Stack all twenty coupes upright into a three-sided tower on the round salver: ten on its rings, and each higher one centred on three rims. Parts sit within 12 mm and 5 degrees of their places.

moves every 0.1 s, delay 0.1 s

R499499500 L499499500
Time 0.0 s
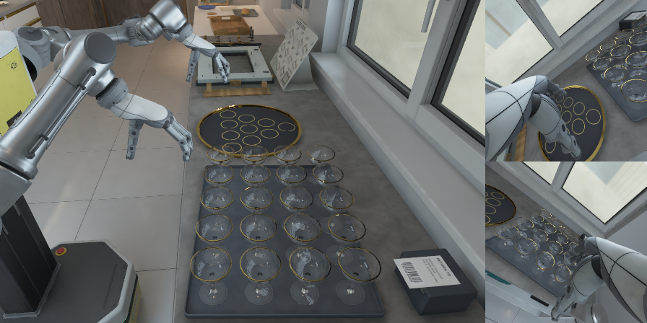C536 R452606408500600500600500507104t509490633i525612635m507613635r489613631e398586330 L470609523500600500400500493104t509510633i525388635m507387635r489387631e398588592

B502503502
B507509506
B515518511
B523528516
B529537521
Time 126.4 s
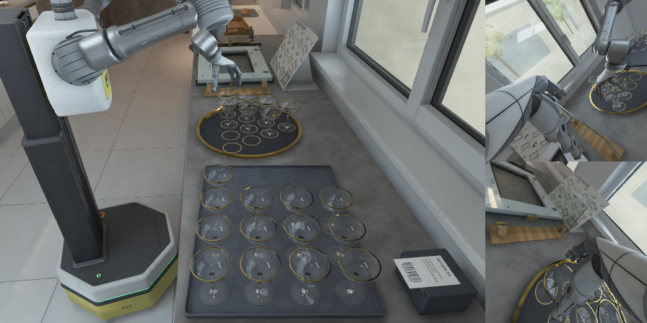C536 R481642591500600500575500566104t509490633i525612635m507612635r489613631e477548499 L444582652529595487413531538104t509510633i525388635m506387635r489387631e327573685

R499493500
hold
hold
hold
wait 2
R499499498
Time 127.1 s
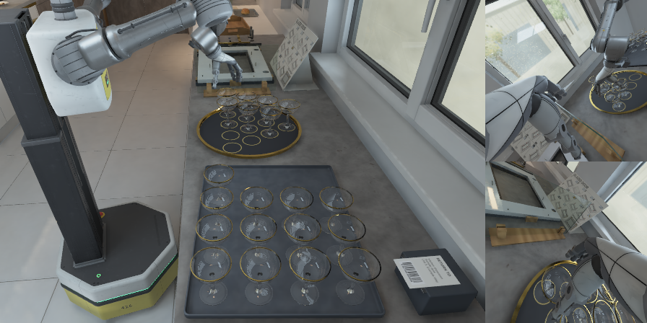C536 R481639591500600499575501567104t509490633i525612635m507612635r489613631e476546499 L444582652529595487413531538104t509510633i525388635m506387635r489387631e327573685

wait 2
R500499498
R501499496
R503498492500501499500
R506497485500503499500
R509495479500505500500
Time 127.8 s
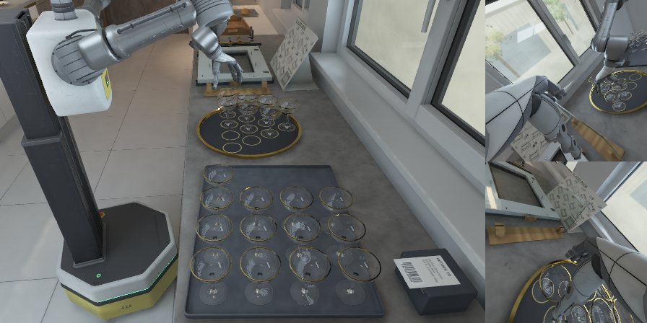C536 R482639589500600499575500566104t509490633i525612635m507612635r489613631e476546497 L444582652529595487413531538104t509510633i525388635m506387635r489387631e327573685

R511494473500506500500
R513492468500507500500
R518490461500508500500
R521489456500509500500e497491464
R521490454500510500500
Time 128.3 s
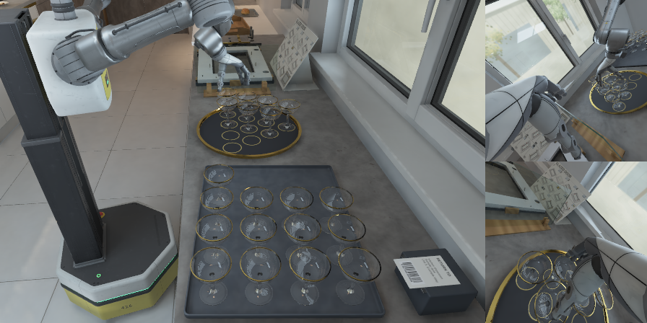C536 R490635573500600500583500556104t509490633i525612635m507612635r489613631e477543484 L444582652529595487413531538104t509510633i525388635m506387635r489387631e327573685

R520491455500511500500
R521492454500511500500
R523493453500511500500
R523495453499511500500e492498466
R523496454499511500500
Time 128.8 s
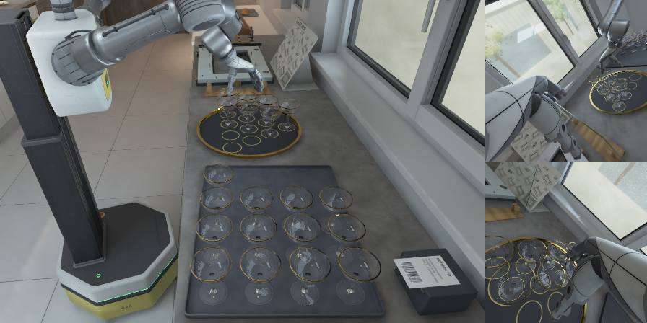C536 R501632550500600501592499539104t509490633i525612635m507612635r489613631e473540463 L444582652529595487413531538104t509510633i525388635m506387635r489387631e327573685

R522497455499511500500
R522499454500511500500
R523499453500510500500e490502471
R523498451500510500500
R522498451500511500500
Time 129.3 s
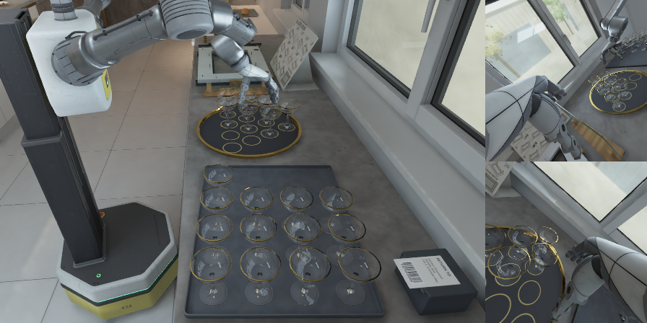C536 R514631526500600500598500521104t509490633i525612635m507612635r489613631e468541446 L444582652529595487413531538104t509510633i525388635m506387635r489387631e327573685

R522499450500511500500
R522498451499511500500
R522497452499511500500e488502480
R523496452500511499500
R523496453500511499500
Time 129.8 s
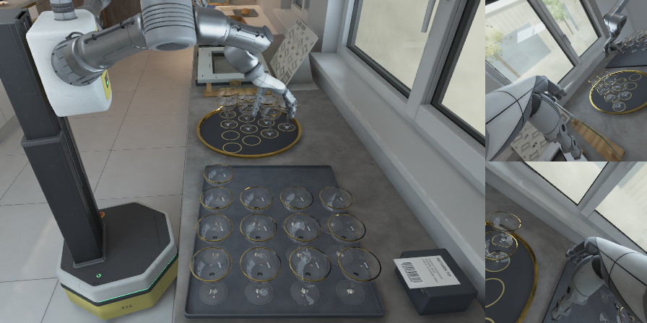C536 R525630501500600500600500501104t509490633i525612635m507612635r489613631e461543432 L444582652529595487413531538104t509510633i525388635m506387635r489387631e327573685

R523497454500511500500
R522498455500511500500
R521499455499511499500e495503491
R521499454499511499500
R522499454500511499500
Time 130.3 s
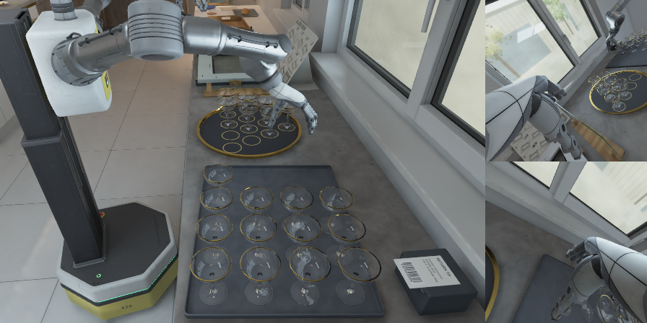C536 R538629477500600500598500481104t509490633i525612635m507612635r489613631e456545423 L444582652529595487413531538104t509510633i525388635m506387635r489387631e327573685

R522499454500511500500
R522498454500510500500
R521498454500510499500
R521498453499511499500e502505500
R521497453499511499500
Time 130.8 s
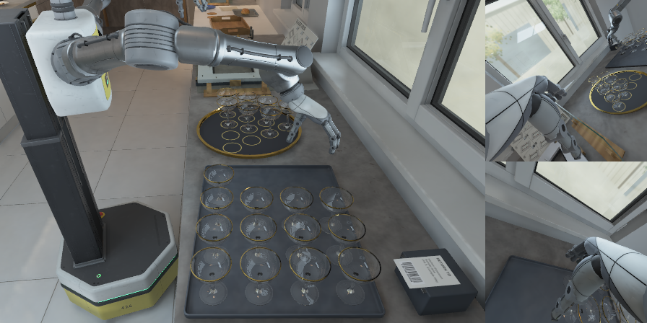C536 R549629453500600501593500463104t509490633i525612635m507612635r489613631e454549419 L444582652529595487413531538104t509510633i525388635m506387635r489387631e327573685

R520497456500510499500
R519499459500509499500
R517504462499508499500
R515508466499507499500
R513514473500506499500
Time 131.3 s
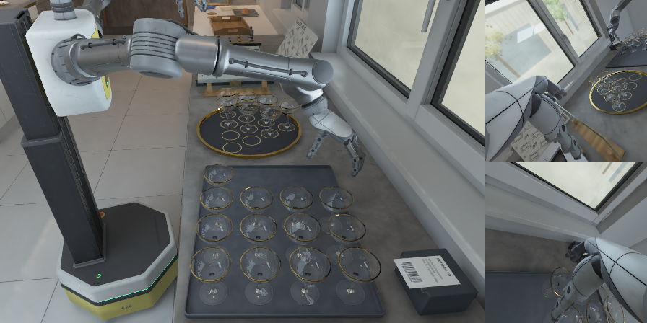C536 R560630431500600501585500448104t509490633i525612635m507612635r489613631e457553420 L444582652529595487413531538104t509510633i525388635m506387635r489387631e327573685

R511518480500505499500
R508522487499504499500
R505523493
R501523496
R499520499e507508506
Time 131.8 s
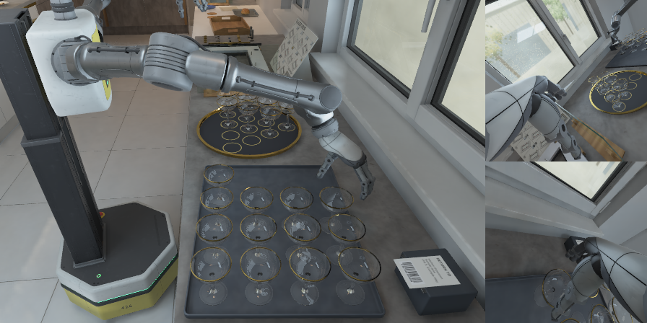C536 R565640422500600500581500442104t509490633i525612635m507612635r489613631e461561423 L444582652529595487413531538104t509510633i525388635m506387635r489387631e327573685

R497517500
R497514500
R497512501
R498510501
R499506500
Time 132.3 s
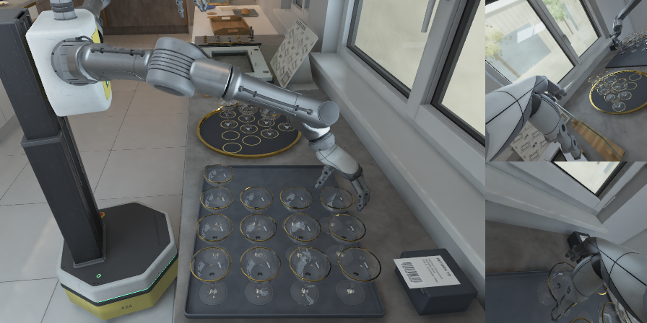C536 R564649422501600500581499442104t509490633i525612635m507612635r489613631e463564424 L444582652529595487413531538104t509510633i525388635m506387635r489387631e327573685

R499503499
hold
hold
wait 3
R498499501
hold
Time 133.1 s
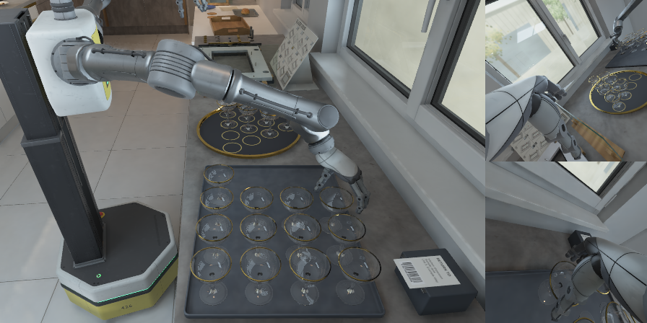C536 R564651422501600500581499442104t509490633i525612635m507612635r489613631e463565424 L444582652529595487413531538104t509510633i525388635m506387635r489387631e327573685

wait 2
Rt501505501i500495501m500497500r500496500
Rt501507501i500493501m500495500r500495500
Ri500494500r500495500
Rt501504500i500496500m500495500r500495500
Rt501503500i500496500m500495500r500495500
Rt501504500i500496500m500495500r500495500
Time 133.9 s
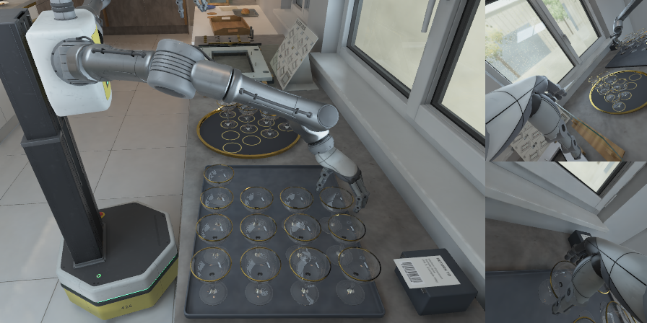C536 R564651422501600500581499442092t510497634i525604636m506607635r489606631e463565424 L444582652529595487413531538104t509510633i525388635m506387635r489387631e327573685

Rt501504500i500496500m500495500r499495500
Rt501504500i500496500m500495500r499495500
Rt501504500i500496500m500495500r500495500
Rt500499500i500496500m500499500r500495500
Ri500496500r500495500
